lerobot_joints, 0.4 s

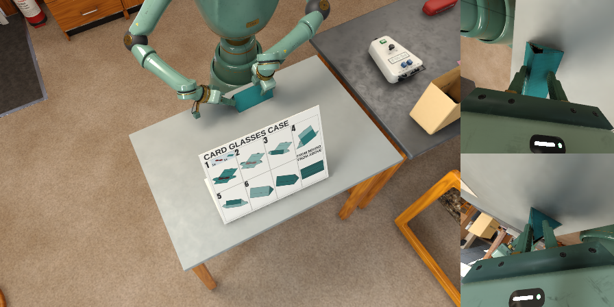R joints 2 48 -17 105 107 -68 -101, 382 -228 45, 19 73 -66, -75 -33 -58, 22. L joints 64 -6 -84 69 104 -110 19, 377 -87 48, -24 0 -97, 97 1 -24, 42. Torso joints 324. Base. Camera 1178 -553 1201, -45 17 -88, 45 89 -6
{"right_j1.pos": 1.6, "right_j2.pos": 48.3, "right_j3.pos": -16.6, "right_j4.pos": 105.2, "right_j5.pos": 107.5, "right_j6.pos": -67.8, "right_j7.pos": -101.0, "right_grip.pos": 20, "left_j1.pos": 63.7, "left_j2.pos": -5.7, "left_j3.pos": -83.6, "left_j4.pos": 68.8, "left_j5.pos": 104.1, "left_j6.pos": -109.8, "left_j7.pos": 19.2, "left_grip.pos": 38, "t1.pos": 324.2, "forward.pos": 0.0, "left.pos": 0.0, "turn_left.pos": 0.0}

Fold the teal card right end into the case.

{"right_j1.pos": 2.9, "right_j2.pos": 48.2, "right_j3.pos": -17.1, "right_j4.pos": 104.9, "right_j5.pos": 107.6, "right_j6.pos": -68.3, "right_j7.pos": -100.3, "right_grip.pos": 20, "left_j1.pos": 63.3, "left_j2.pos": -5.7, "left_j3.pos": -83.7, "left_j4.pos": 68.3, "left_j5.pos": 103.8, "left_j6.pos": -109.5, "left_j7.pos": 18.8, "left_grip.pos": 37, "t1.pos": 324.0, "forward.pos": 0.0, "left.pos": 0.0, "turn_left.pos": 0.0}
